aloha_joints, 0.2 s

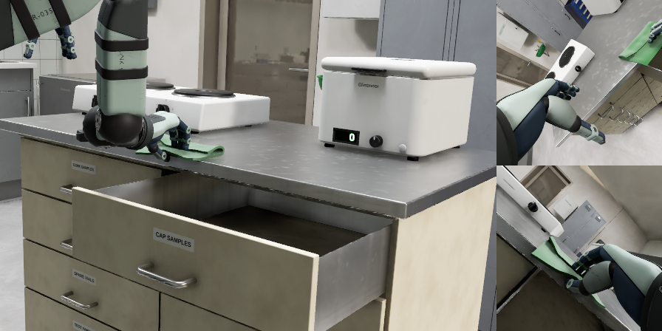R joints 127 29 -3 127 -61 59 -74, 548 -210 175, 66 14 -74, 74 0 67, 20, tips 13 21 104, 18 54 105, 4 53 105, -10 53 102. L joints 151 13 67 107 67 -17 3, 460 34 338, 0 0 -100, -100 0 0, 81, tips 13 10 103, 18 -89 104, 3 -89 105, -11 -90 102. Torso joints 663. Camera -292 -1030 388, 78 59 -20, 61 -79 5
[2.637, 0.232, 1.171, 1.875, 1.167, -0.303, 0.050, 1.00, 0.013, 0.010, 0.103, 0.018, -0.089, 0.104, 0.003, -0.089, 0.105, -0.011, -0.090, 0.102, 2.222, 0.501, -0.048, 2.218, -1.065, 1.028, -1.289, 0.25, 0.013, 0.021, 0.104, 0.018, 0.054, 0.105, 0.004, 0.053, 0.105, -0.010, 0.053, 0.102, 0.663]

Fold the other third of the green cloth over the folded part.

[2.637, 0.233, 1.171, 1.875, 1.167, -0.303, 0.050, 1.00, 0.013, 0.010, 0.103, 0.018, -0.089, 0.104, 0.003, -0.089, 0.105, -0.011, -0.090, 0.102, 2.225, 0.504, -0.051, 2.230, -1.083, 1.028, -1.311, 0.15, 0.013, 0.025, 0.104, 0.018, 0.050, 0.105, 0.004, 0.048, 0.105, -0.010, 0.047, 0.102, 0.663]
